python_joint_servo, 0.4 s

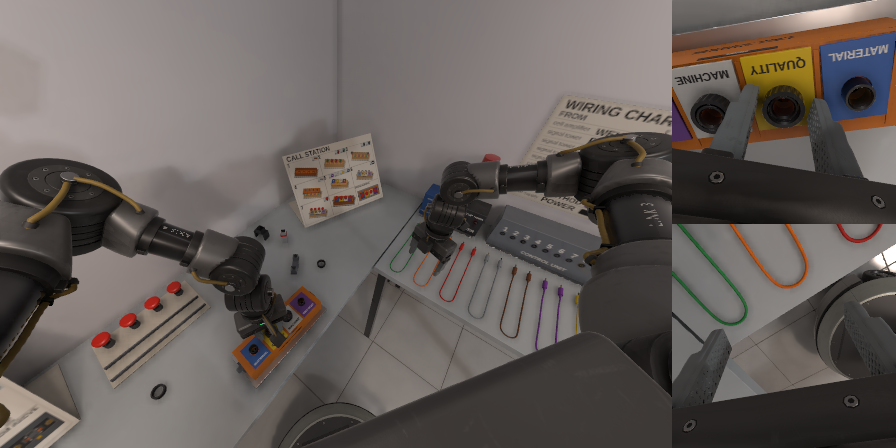R joints 96 56 -119 108 -66 -4 35, 452 -410 871, 0 0 -100, -97 -25 0, 89. L joints 95 2 -129 113 -52 -10 -153, 396 77 828, 1 0 -100, -19 98 0, 40. Torso joints 760. Base. Camera 128 -24 1458, 67 -20 -71, -29 -96 0
right.servo_j([1.675, 0.983, -2.083, 1.888, -1.152, -0.071, 0.617])
right.gripper.move(0.089)
left.servo_j([1.655, 0.040, -2.246, 1.972, -0.916, -0.170, -2.677])
left.gripper.move(0.040)
torso.move(0.760)
base.move(0.000, 0.000, 0.000)

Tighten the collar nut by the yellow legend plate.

left.servo_j([1.615, 0.073, -2.187, 1.962, -0.986, -0.181, -2.124])
